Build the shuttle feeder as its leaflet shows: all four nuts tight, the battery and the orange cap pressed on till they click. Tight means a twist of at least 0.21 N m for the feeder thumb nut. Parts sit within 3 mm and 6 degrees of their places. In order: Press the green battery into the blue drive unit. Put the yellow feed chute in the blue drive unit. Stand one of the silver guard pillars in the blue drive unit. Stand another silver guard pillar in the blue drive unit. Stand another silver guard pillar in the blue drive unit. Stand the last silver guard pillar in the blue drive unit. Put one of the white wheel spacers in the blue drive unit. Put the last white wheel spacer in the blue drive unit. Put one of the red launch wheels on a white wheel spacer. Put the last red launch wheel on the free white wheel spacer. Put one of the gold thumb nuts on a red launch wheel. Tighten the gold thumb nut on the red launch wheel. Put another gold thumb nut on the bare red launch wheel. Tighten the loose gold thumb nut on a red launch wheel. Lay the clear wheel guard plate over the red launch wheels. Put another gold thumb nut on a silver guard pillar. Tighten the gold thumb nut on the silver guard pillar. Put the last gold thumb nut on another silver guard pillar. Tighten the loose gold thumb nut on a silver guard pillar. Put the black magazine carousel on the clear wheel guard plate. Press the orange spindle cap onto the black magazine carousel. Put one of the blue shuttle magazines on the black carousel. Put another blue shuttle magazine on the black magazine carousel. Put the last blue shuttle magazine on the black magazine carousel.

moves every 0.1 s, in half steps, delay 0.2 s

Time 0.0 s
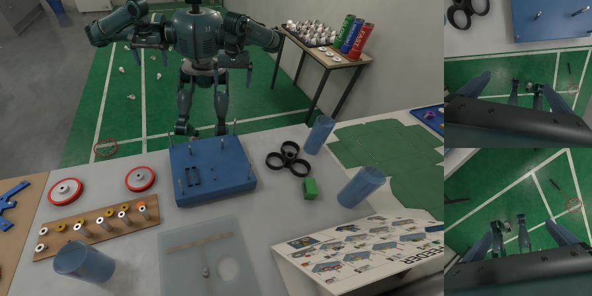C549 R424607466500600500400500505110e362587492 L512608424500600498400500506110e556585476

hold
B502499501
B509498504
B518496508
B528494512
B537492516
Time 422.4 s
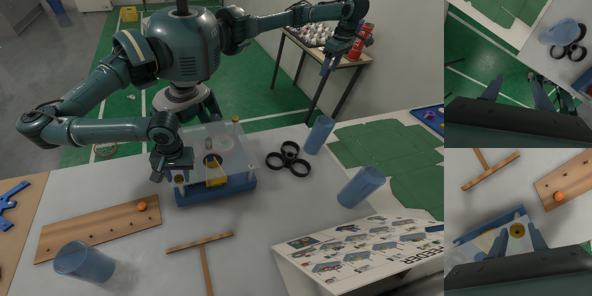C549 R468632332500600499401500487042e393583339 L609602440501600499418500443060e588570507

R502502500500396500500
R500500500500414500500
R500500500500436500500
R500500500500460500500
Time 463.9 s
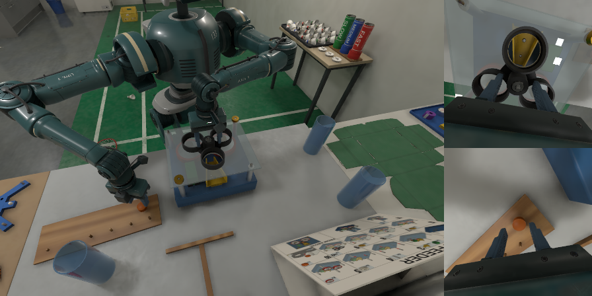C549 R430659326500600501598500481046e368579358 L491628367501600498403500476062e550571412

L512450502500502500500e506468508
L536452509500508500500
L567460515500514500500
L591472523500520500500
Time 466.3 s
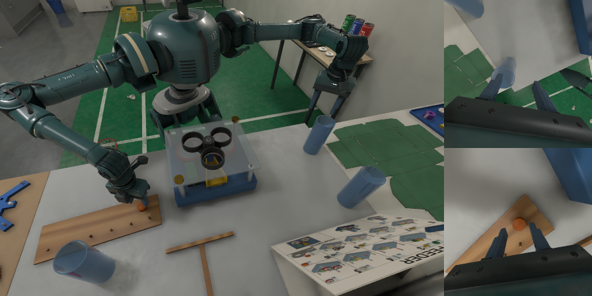C549 R430659326500600501598500481046e368579358 L595613394499600498412500548062e592571468

L528540505
L516528503500500500500
L506516502
hold
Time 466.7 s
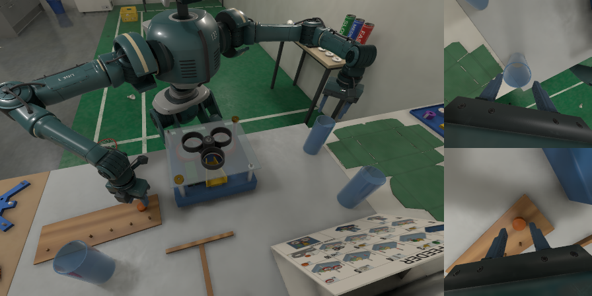C549 R430659326500600501598500481046e368579358 L605621396499600499414500552062e592575470

hold
hold
hold
R500506498 L500500500
R502512498
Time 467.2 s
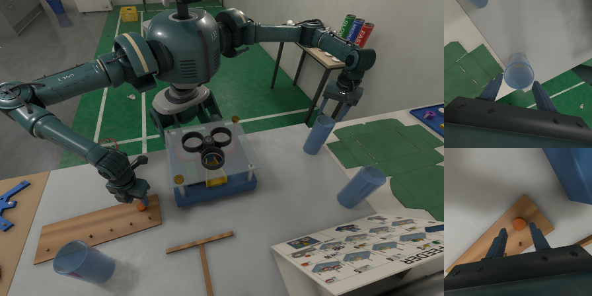C549 R430659326500600501598500481046e368579358 L606623397499600499414500552062e592576470

R502520500
R500524500
R500524500
R502520500
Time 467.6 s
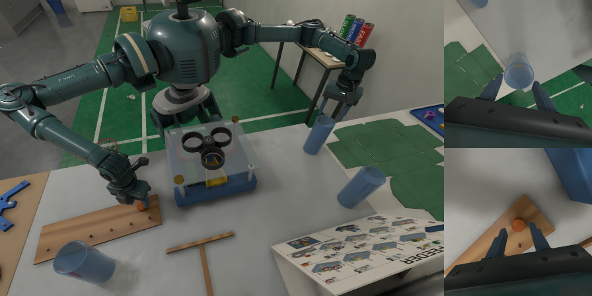C549 R431661326500600501598500481046e368580357 L606623397499600498414500552062e592576470

R502516500
R500514500
R500510502
R502506502
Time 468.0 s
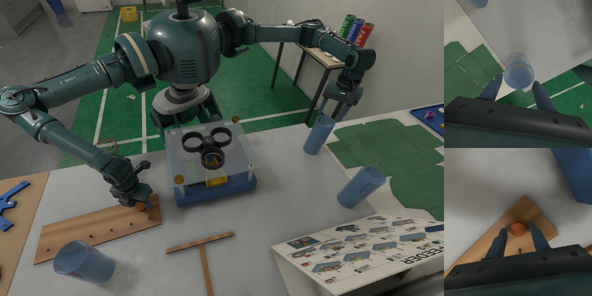C549 R431666326500600501598500481046e370581356 L606623397499600498414500552062e592576470

R502502500
hold
hold
hold
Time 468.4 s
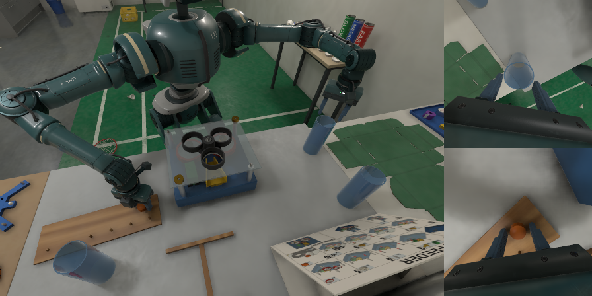C549 R431667326500600501598500481046e370582356 L606623397499600499414500552062e592576470

R500500500500500500460
R500500500500500500460
R500500500500500500460
hold
hold
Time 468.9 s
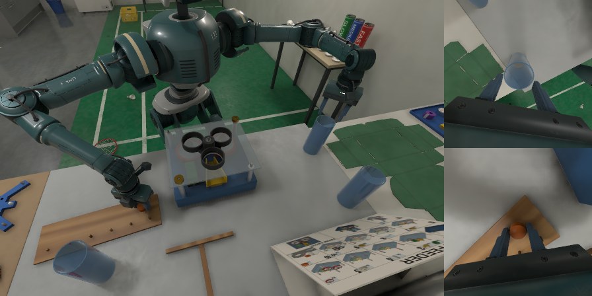C549 R431667326500600501598500481036e370582356 L606623397499600498414500552062e592576470

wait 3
R500492500
R500482502
R500466500
R502450500
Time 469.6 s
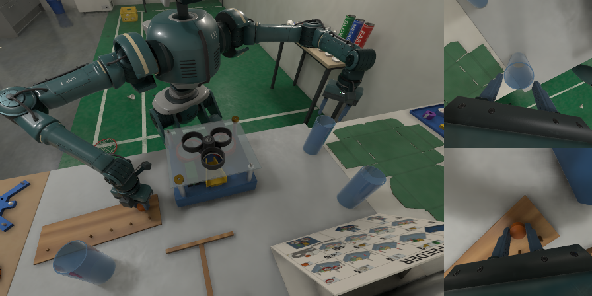C549 R431666326500600501598500481031e370581356 L606623397499600499414500552062e592576470

R502430500
R504414502
R506404504
R508398506
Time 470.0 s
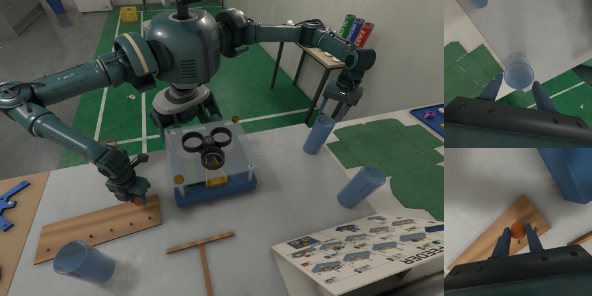C549 R431656326500600500598500481031e368579358 L606623397499600499414500552062e592576470

R508396508
R510398512
R523410519
R539424527
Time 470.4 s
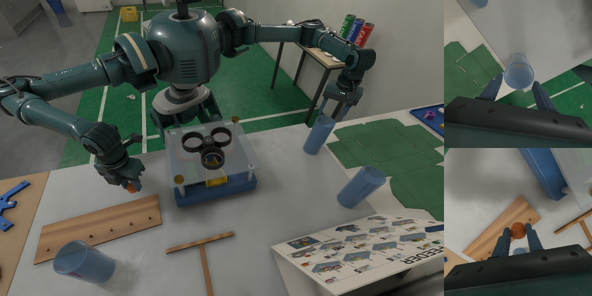C549 R433635327500600500598500481031e366576361 L606623397499600499414500552062e592576470

R558444540
R574458553
R582468559e566512437
R582472557e576508437
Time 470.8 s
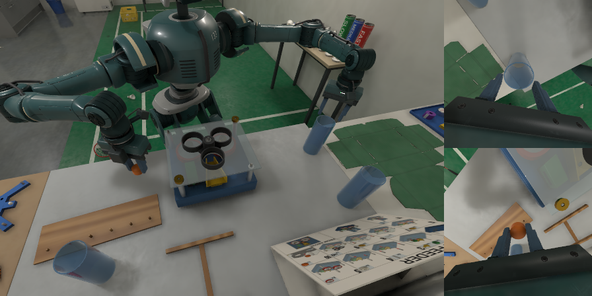C549 R442618334500600500598500481031e370578356 L606623397499600499414500552062e592576470

R582474557
R582472557
R582474557e598492448
R582480557e597470460 Le500502498
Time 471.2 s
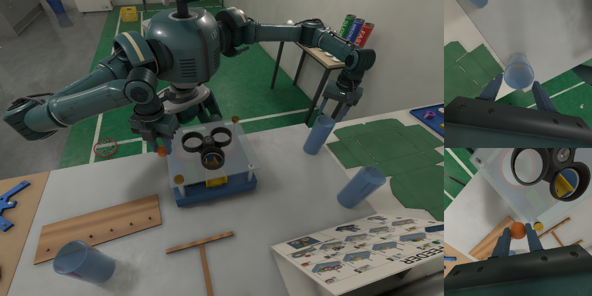C549 R459612347499600500598501481031e386581343 L606623397499600499414500552062e592575470

R584490557e597462468
R584502555e593460476
R580510553e593472484
R572512547
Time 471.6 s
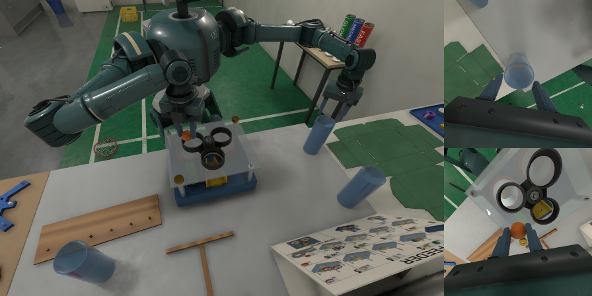C549 R477608359499600500598501481031e407576333 L606623397499600499414500552062e592576470

R547520530
R523526515
R506524504
R502516502
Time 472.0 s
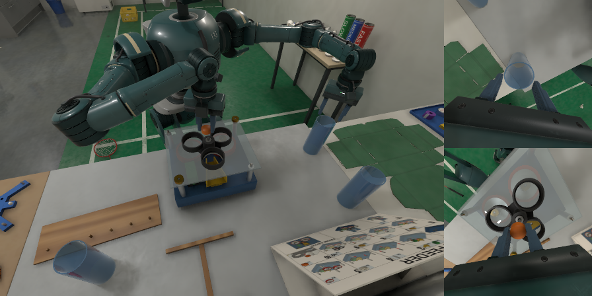C549 R489612367499600500598501481031e425573331 L606623397499600499414500552062e592576470

hold
R500502500
hold
hold
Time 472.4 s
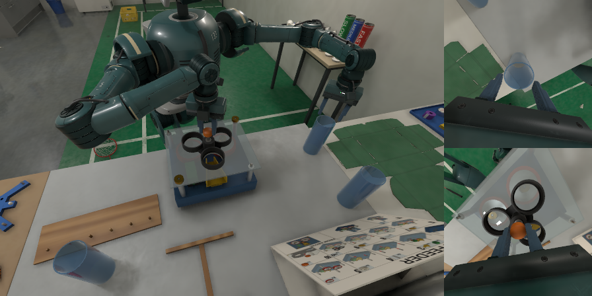C549 R490615367500600501598500481031e426574331 L606623397499600498414500552062e592576470

hold
R500502500
R502504500
R502508500
R502510498
R500510498
R500508500
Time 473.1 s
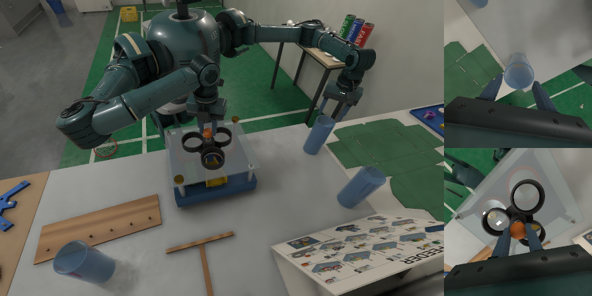C549 R490615367500600501598500481031e426575331 L606623397499600499414500552062e592576470

R500508500
R502506500
R502506500
hold
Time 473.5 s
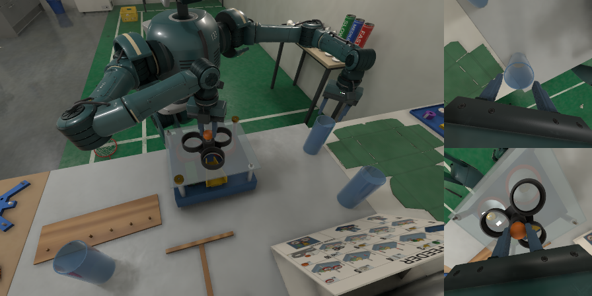C549 R490617367500600501598500481031e426576331 L606623397499600498414500552062e592576470

R500502500
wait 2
R500502500
R500504502
R500504502
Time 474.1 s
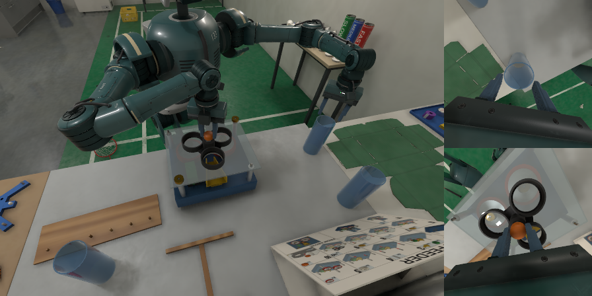C549 R490618367500600501598500481031e426576331 L606623397499600498414500552062e592576470

R500506500
R500506500
R500506500
hold
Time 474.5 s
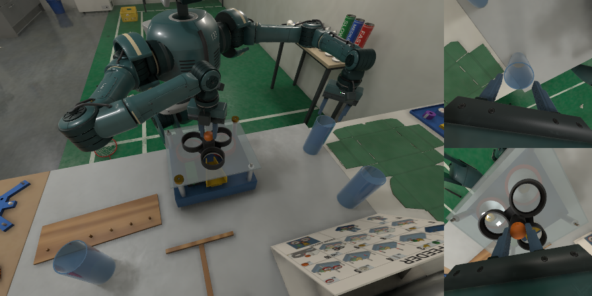C549 R490619367500600501598500481031e426577331 L606623397499600498414500552062e592576470

hold
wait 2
R502502500
R502504500
R500504500
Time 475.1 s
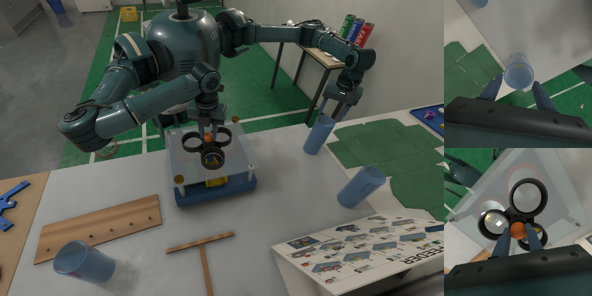C549 R490620367499600500598501481031e426577331 L606623397499600499414500552062e592576470

R500506500
R502506502
hold
R502502500
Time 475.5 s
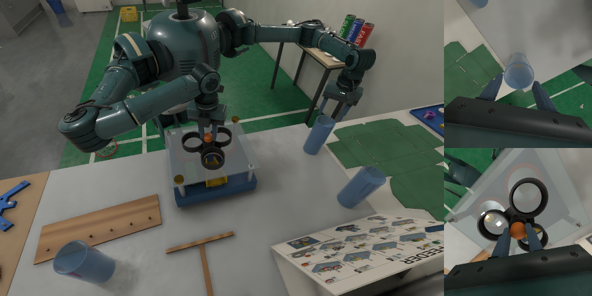C549 R490621367500600500598501481031e425578331 L606623397499600498414500552062e592576470

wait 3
R502504500
R502506500
R502508500
R502512500
R502514500
R502516500
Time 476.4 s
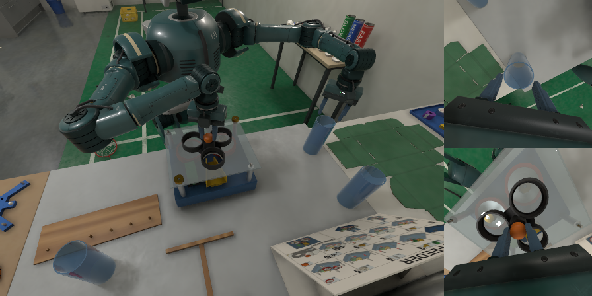C549 R490621367500600500598501481031e426578331 L606623397499600498414500552062e592576470

R502516500
R502518502
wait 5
R502516502
R502512502
R502508502
R500502502
R500500500
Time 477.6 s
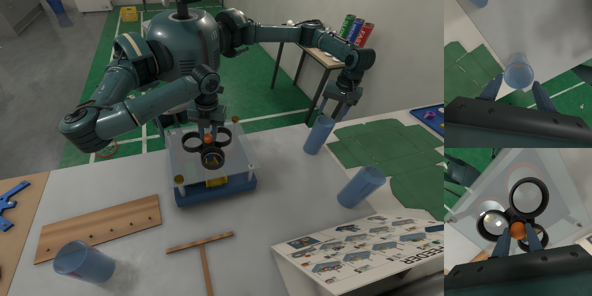C549 R490621367500600500598500481031e426578331 L606623397499600498414500552062e592576470

R502496502
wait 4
R502492502
R502490500
hold
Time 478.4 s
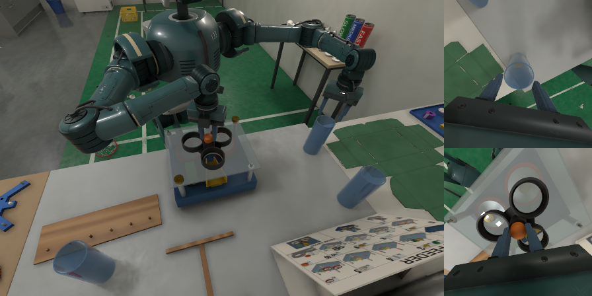C549 R490621367500600500598500481031e425578331 L606623397499600499414500552062e592576470

hold
hold
R500496500
R500494500
R500492500
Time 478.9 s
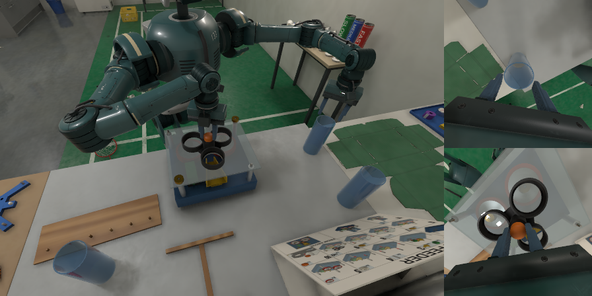C549 R490620367499600501598501481031e426578331 L606623397499600498414500552062e592576470

R500490500
R500492500
R500494500
hold
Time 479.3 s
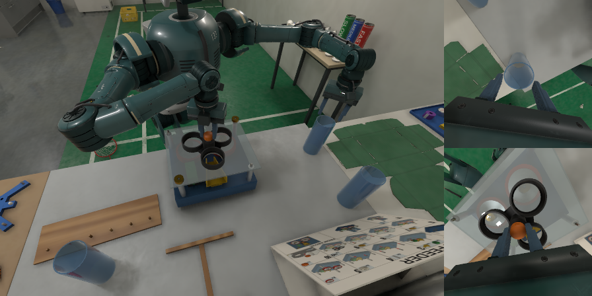C549 R490619367500600501598500481031e426577331 L606623397499600499414500552062e592576470

hold
hold
R500502500
R502504498
R502506498
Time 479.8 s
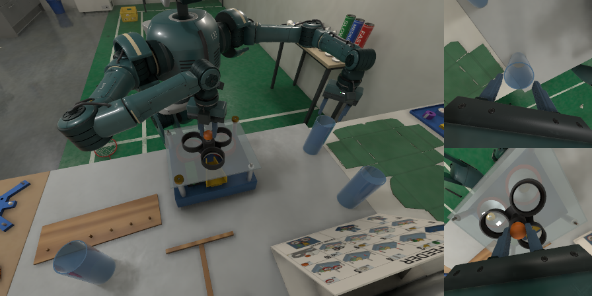C549 R490618367500600501598500481031e426576331 L606623397499600499414500552062e592576470

R500506500
R498506502
R500508500
R500506500
